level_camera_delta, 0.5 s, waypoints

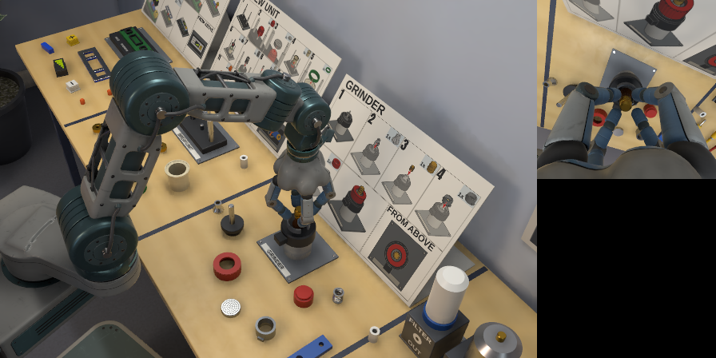R 64 913 821, 0 100 0, 19 0 -98, 32, tips 0 -25 157, 25 0 157, 0 25 157, -26 0 157. Base. Camera 1845, 0 71 71, 100 0 0

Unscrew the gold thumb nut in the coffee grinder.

R500500501500548500470t500510499i488500497m500487497r513500497 B500500500
